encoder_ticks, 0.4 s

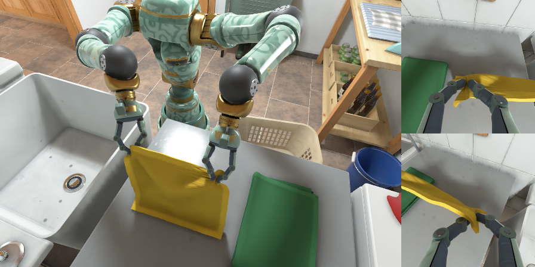R joints 101 -7 -71 57 61 -68 121, 554 158 1042, 60 39 -70, 54 -84 0, 1, tips 0 1 96, 0 13 96. L joints -37 127 42 82 99 -47 117, 554 331 1042, 67 3 -74, 5 -100 0, 1, tips 0 4 97, 0 -7 98. Torso joints 297. Camera 744 366 1405, -59 -21 -78, -35 94 2
3202,1971,1245,2691,2738,1270,3421,1,0,1,96,0,13,96,1630,3497,2525,2976,3179,1509,3376,1,0,4,97,0,-7,98,297

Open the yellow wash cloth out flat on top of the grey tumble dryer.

3139,2028,1196,2920,2722,1175,3578,0,0,5,93,0,5,94,1722,3375,2422,3205,3028,1489,3534,0,0,-12,88,0,16,83,298
